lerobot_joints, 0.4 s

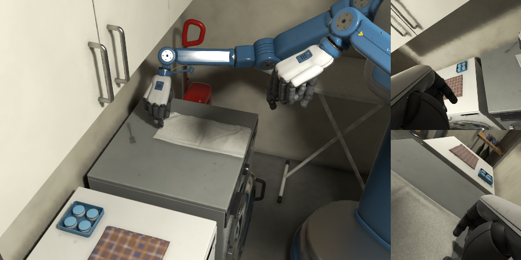R joints 30 39 3 58 66 -80 -68, 752 -627 888, -1 1 -100, 71 71 0, 28, tips 21 32 177, 22 102 178, 9 62 105, -14 57 94, -30 55 85. L joints 102 32 -84 125 70 -83 74, 600 -24 1317, 0 -1 -100, -94 35 0, 43, tips 21 -22 177, 21 -111 178, 8 -62 105, -14 -57 93, -30 -56 85. Torso joints 534. Camera 1300 740 2044, -35 -68 -64, -89 46 0
{"right_j1.pos": 29.7, "right_j2.pos": 39.2, "right_j3.pos": 2.9, "right_j4.pos": 57.5, "right_j5.pos": 65.9, "right_j6.pos": -80.2, "right_j7.pos": -68.3, "right_grip.pos": 21, "right_thumb_x.pos": 21.1, "right_thumb_y.pos": 32.3, "right_thumb_z.pos": 176.7, "right_index_x.pos": 21.7, "right_index_y.pos": 102.2, "right_index_z.pos": 178.1, "right_middle_x.pos": 8.6, "right_middle_y.pos": 61.6, "right_middle_z.pos": 105.4, "right_ring_x.pos": -14.5, "right_ring_y.pos": 57.0, "right_ring_z.pos": 93.5, "right_little_x.pos": -30.5, "right_little_y.pos": 55.4, "right_little_z.pos": 84.9, "left_j1.pos": 101.9, "left_j2.pos": 32.4, "left_j3.pos": -83.7, "left_j4.pos": 124.7, "left_j5.pos": 69.8, "left_j6.pos": -83.3, "left_j7.pos": 74.0, "left_grip.pos": 32, "left_thumb_x.pos": 21.1, "left_thumb_y.pos": -21.6, "left_thumb_z.pos": 176.6, "left_index_x.pos": 21.0, "left_index_y.pos": -110.9, "left_index_z.pos": 178.0, "left_middle_x.pos": 8.4, "left_middle_y.pos": -61.9, "left_middle_z.pos": 105.1, "left_ring_x.pos": -14.3, "left_ring_y.pos": -57.3, "left_ring_z.pos": 93.5, "left_little_x.pos": -30.2, "left_little_y.pos": -55.5, "left_little_z.pos": 84.8, "t1.pos": 533.6}

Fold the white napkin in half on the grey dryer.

{"right_j1.pos": 29.5, "right_j2.pos": 38.5, "right_j3.pos": 2.7, "right_j4.pos": 56.0, "right_j5.pos": 65.7, "right_j6.pos": -78.9, "right_j7.pos": -69.8, "right_grip.pos": 14, "right_thumb_x.pos": 21.7, "right_thumb_y.pos": 37.9, "right_thumb_z.pos": 176.2, "right_index_x.pos": 21.7, "right_index_y.pos": 95.8, "right_index_z.pos": 177.7, "right_middle_x.pos": 8.5, "right_middle_y.pos": 61.7, "right_middle_z.pos": 105.7, "right_ring_x.pos": -14.6, "right_ring_y.pos": 56.9, "right_ring_z.pos": 93.6, "right_little_x.pos": -30.1, "right_little_y.pos": 55.4, "right_little_z.pos": 84.9, "left_j1.pos": 101.9, "left_j2.pos": 32.4, "left_j3.pos": -83.7, "left_j4.pos": 124.7, "left_j5.pos": 69.9, "left_j6.pos": -83.3, "left_j7.pos": 74.0, "left_grip.pos": 32, "left_thumb_x.pos": 21.0, "left_thumb_y.pos": -22.3, "left_thumb_z.pos": 176.6, "left_index_x.pos": 20.9, "left_index_y.pos": -110.7, "left_index_z.pos": 178.0, "left_middle_x.pos": 8.8, "left_middle_y.pos": -61.5, "left_middle_z.pos": 104.6, "left_ring_x.pos": -14.4, "left_ring_y.pos": -57.8, "left_ring_z.pos": 92.8, "left_little_x.pos": -30.3, "left_little_y.pos": -55.9, "left_little_z.pos": 84.0, "t1.pos": 533.6}
